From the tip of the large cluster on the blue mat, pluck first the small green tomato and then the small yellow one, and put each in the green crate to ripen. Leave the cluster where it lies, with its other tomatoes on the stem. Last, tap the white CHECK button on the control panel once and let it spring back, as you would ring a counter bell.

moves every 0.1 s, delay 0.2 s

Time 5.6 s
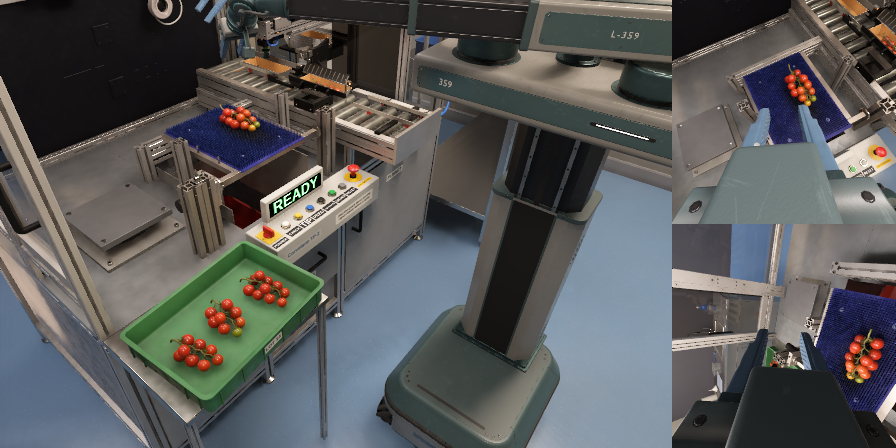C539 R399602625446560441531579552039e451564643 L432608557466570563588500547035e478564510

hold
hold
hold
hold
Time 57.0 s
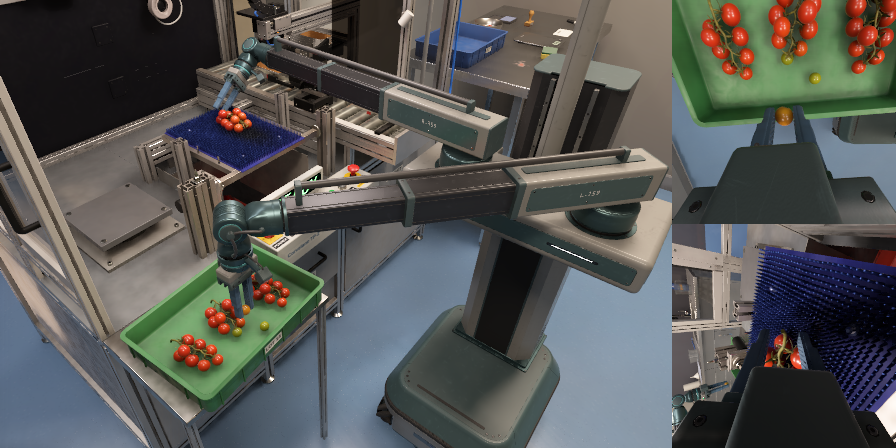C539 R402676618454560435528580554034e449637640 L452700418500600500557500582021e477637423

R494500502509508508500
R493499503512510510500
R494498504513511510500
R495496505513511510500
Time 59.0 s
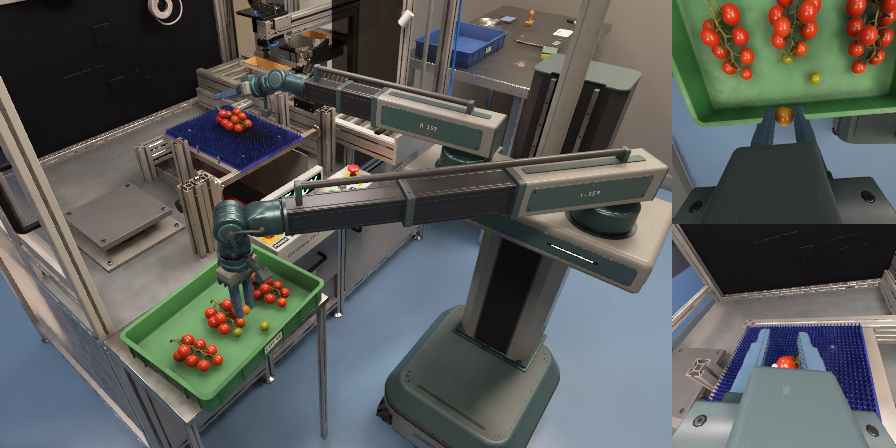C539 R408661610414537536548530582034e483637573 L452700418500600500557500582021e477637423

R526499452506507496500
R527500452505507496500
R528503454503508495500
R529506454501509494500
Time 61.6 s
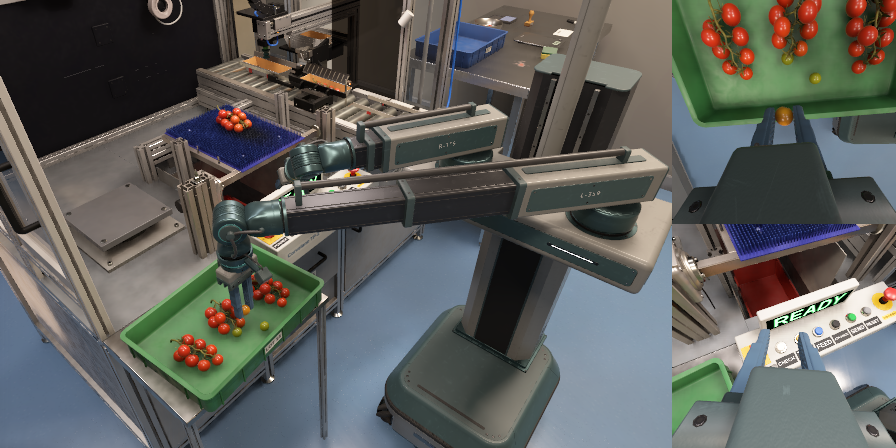C539 R467681515473569567593500538034e508637481 L452700418500600500557500582021e477637423

hold
hold
R501500500 L501499500
R501505500e499506500 L501504500e499506501
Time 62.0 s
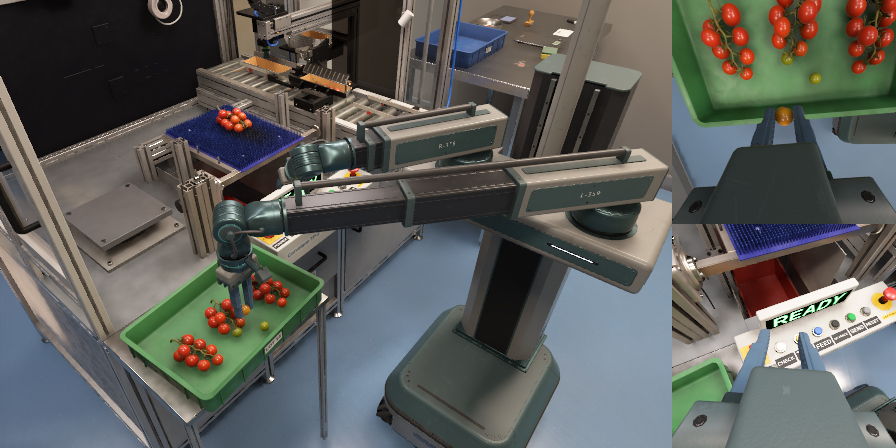C539 R467681515473569567593500538034e508637481 L452700418500600500557500582021e477637423

R501511501e500513500 L502511500e500513501
R501518501e500519501 L502519500e500519501
R502524500e499522501 L501524500e499522501
R502527500e499523502 L501527500e499523501
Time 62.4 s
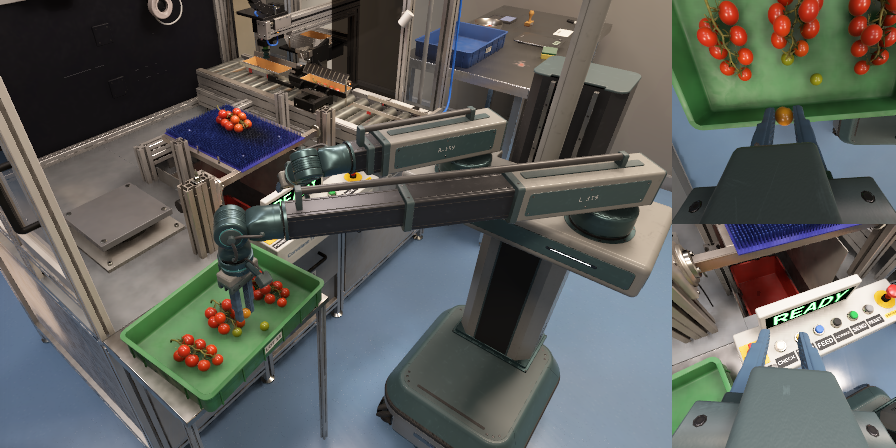C539 R467685515473569567593500538034e508640481 L452704418500600500557500582021e477640423

R501526500e499522502 L501527500e499522501
R501525500e499522501 L501527500e499522501
R502524500e499522500 L501527500e500522501
R502524500e500522500 L502527500e500522501
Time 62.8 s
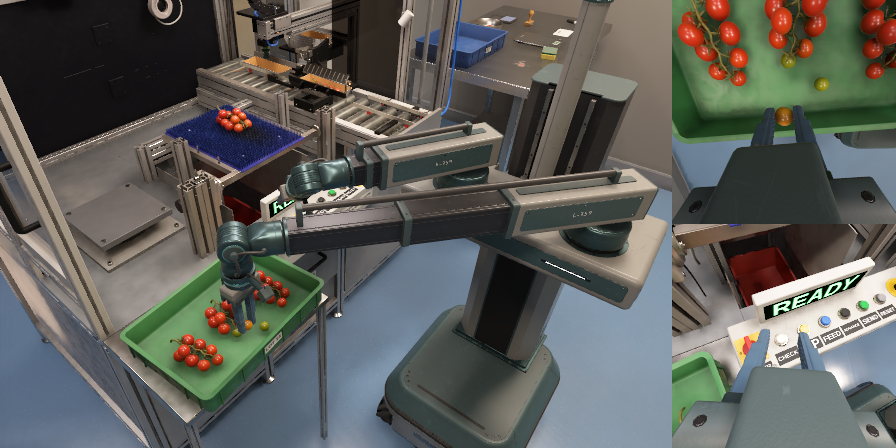C539 R467696515473571565593500538034e508650482 L452714418500600500557500582021e477650423

R501523499e499522499 L502526500e500522501
R501523499e499522500 L501527500e499522501
R501523500e500522500 L501526500e499522501
R502519501e500522499 L501522500e500522501
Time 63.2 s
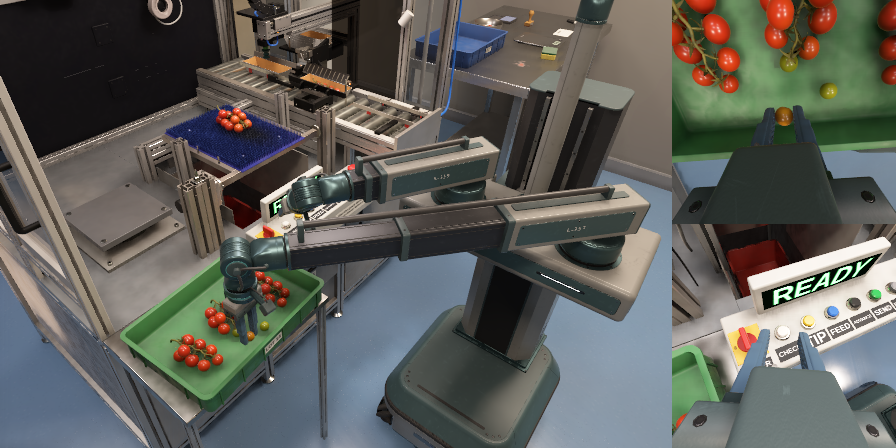C539 R467706515473571565593500538034e508660482 L452724418500600500557500582021e477660423

R502513500e501517498 L501516500e500517501
hold
R501499500
hold
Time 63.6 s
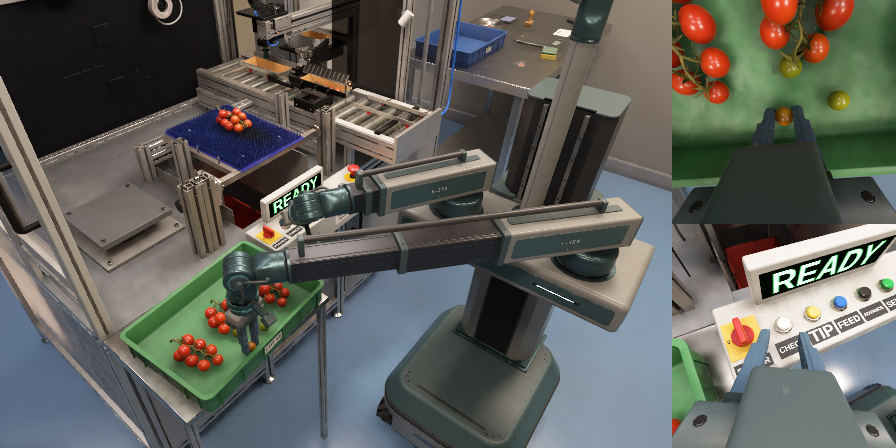C539 R467714515473569567593500538034e508669481 L452733418500600500557500582022e477669423

hold
hold
R501498500500500500466 L502498500500500500515
L502498500500500500512
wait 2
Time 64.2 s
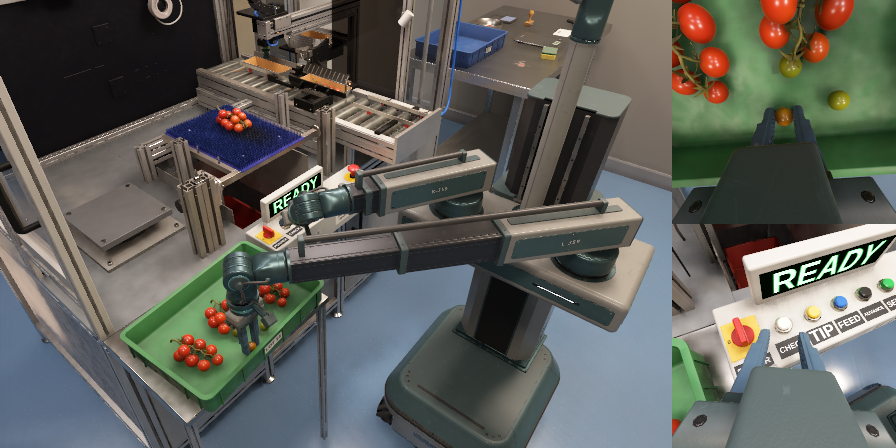C539 R467713515473569567593500538034e508670481 L452733418500600500557500582021e477670423

hold
hold
hold
hold
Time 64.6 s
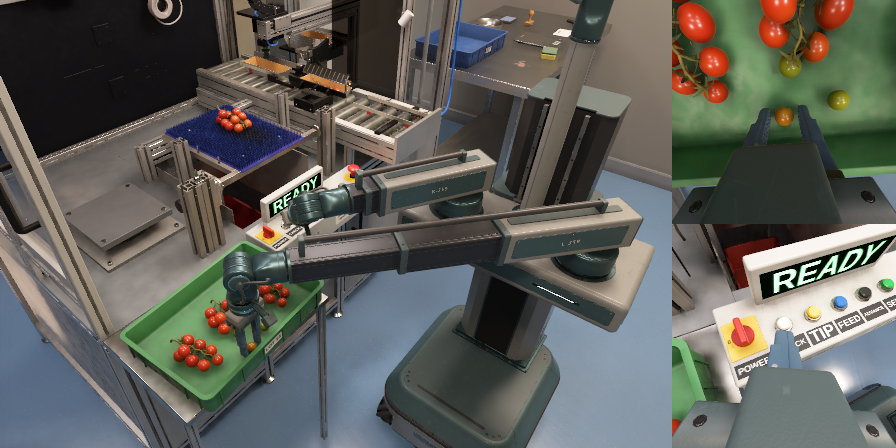C539 R467713515473569567593500538000e508670481 L452733418500600500557500582033e477670423

R497497513501500500500
R493497525
R493504524497500499500
R496510516493500498500
R498512509491500497500 L501498500
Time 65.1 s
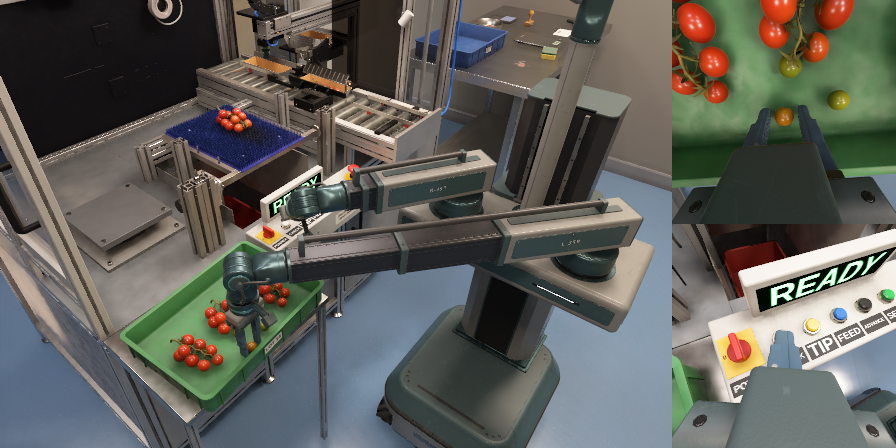C539 R465713520473569567593499538000e506670485 L452733418500600500557500582033e477670423

R499512504491500497500
R501509502493500497500
R501506501495500498500
R501504500496500499500
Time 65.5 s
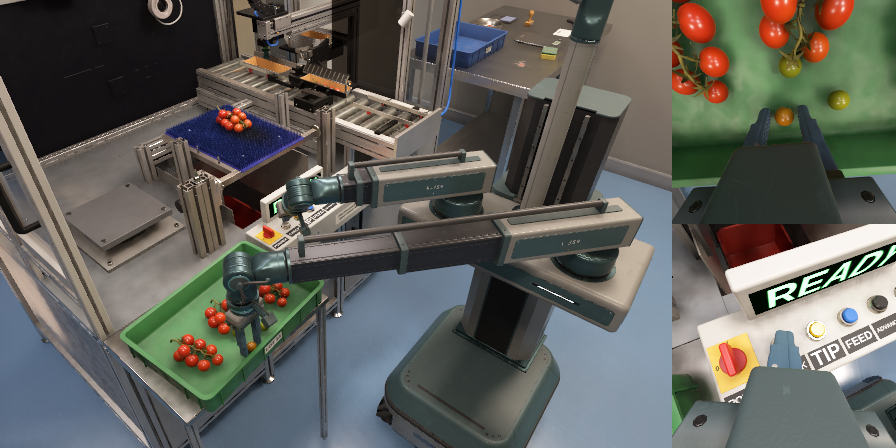C539 R463719525477579557593500538000e503670493 L452733418500600500557500582033e477670423

hold
R501493499504500502500
R502484497511500504534
R505477490514500506500
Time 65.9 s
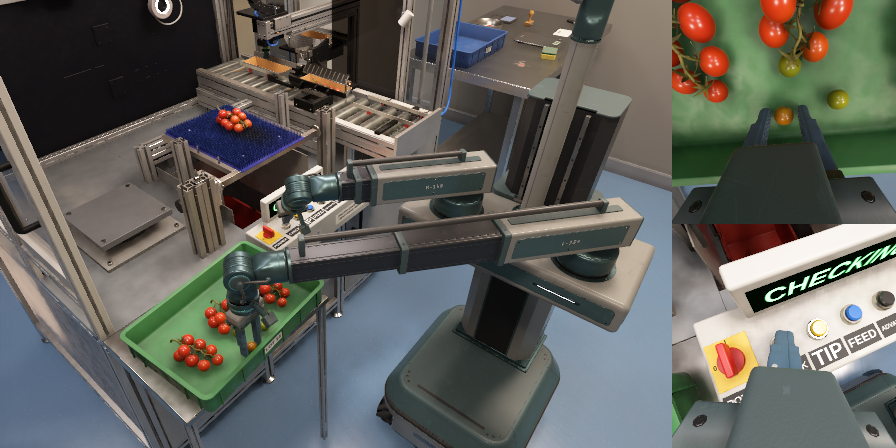C539 R463720525478581555593500538000e502669495 L452732418500600500557500582033e477669423

R508476484514500506500
R506483488509500504500
R503493496
hold
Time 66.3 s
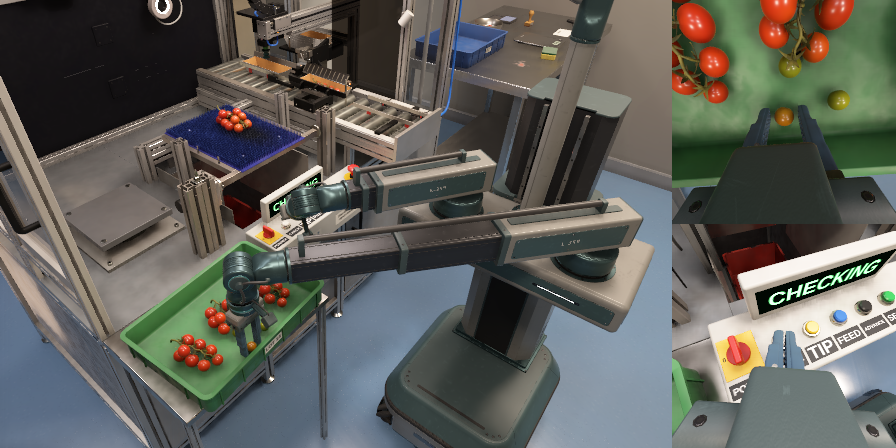C539 R465712520472567568593500538009e507670486 L452733418500600500557500582033e477670423

hold
hold
hold
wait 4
R501497500 L501496500
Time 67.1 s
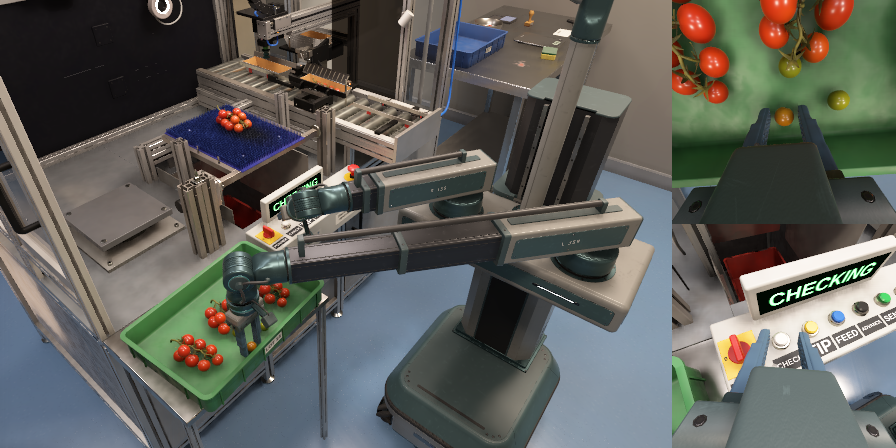C539 R465711520472566569593500538034e507670484 L452733418500600500557500582033e477670423

R501491500e500493500 L501491500e500493501
R502484500e500485500 L501484500e500485501
R502477500e500481499 L501476500e500481501
R501471500e500478498 L501471500e500478501
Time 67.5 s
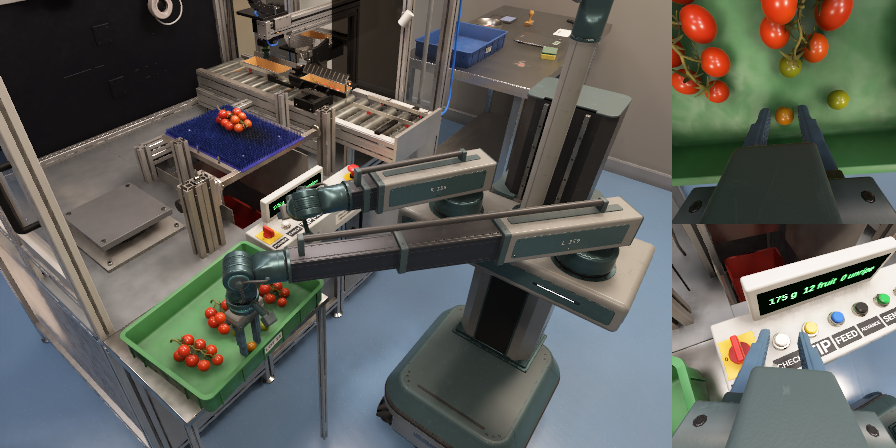C539 R465710520472566569593500538034e507668484 L452731418500600500557500582033e476668423

R501470500e500478498 L501469500e500478501
R501472500e500478499 L502470500e500478501
R502474501e500478500 L502470500e500478501
R502474500e500478500 L501470500e500478501
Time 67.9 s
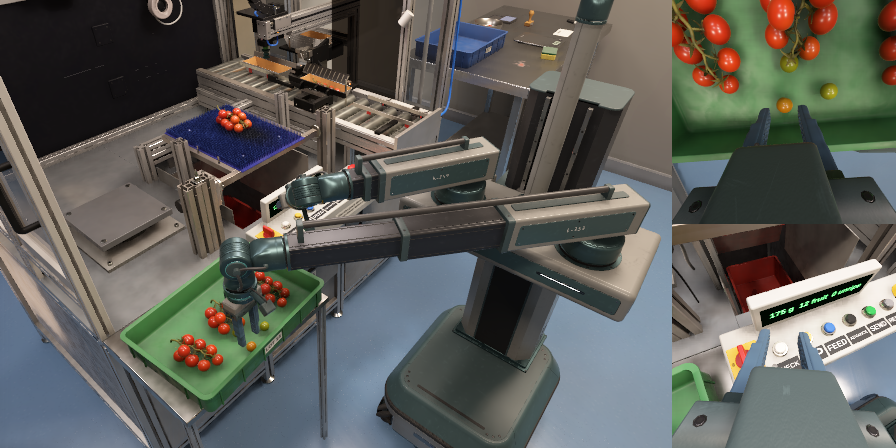C539 R465700520471565570593500538034e508659484 L452722418500600500557500582033e476659423

R501473500e500478499 L501469500e499478501
R501473500e499478499 L501470500e500478501
R502477500e499478501 L501474500e500478501
R502484500e499482502 L501480500e500482501
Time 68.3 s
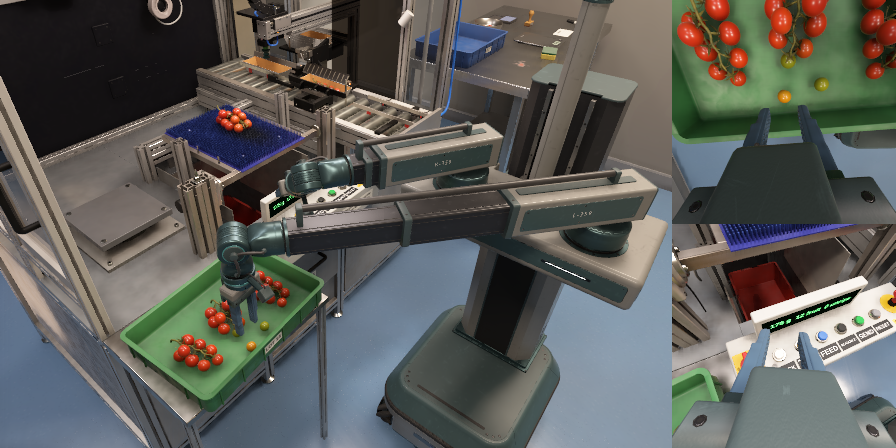C539 R465690520471565570593500538034e508649484 L452712418500600500557500582033e477649423

hold
hold
hold
hold
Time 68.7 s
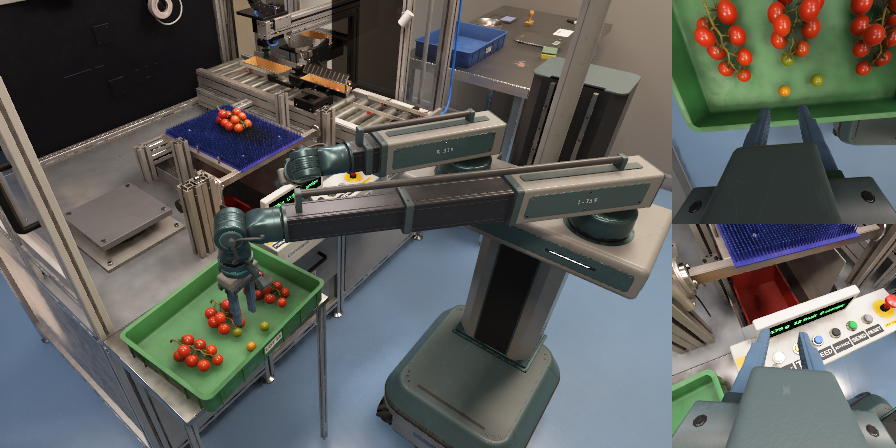C539 R465684520472566569593500538034e507642484 L452705418500600500557500582033e476642423

L502498500
hold
hold
hold
